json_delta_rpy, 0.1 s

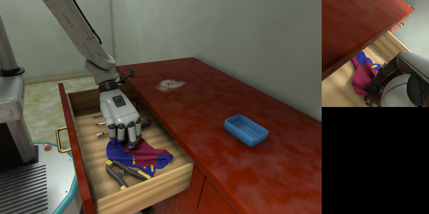R 328 492 624, 2 0 -100, 99 17 2, 0, tips 22 60 175, 33 79 178, 9 78 176, -15 61 80, -31 60 73. Camera 851 318 1111, -74 42 -52, 47 88 5

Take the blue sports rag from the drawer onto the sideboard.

{"arm": {"position": {"x": 0.8, "y": 0.0, "z": 8.2}, "rotation": {"roll": 0.0, "pitch": 0.1, "yaw": 0.2}}}
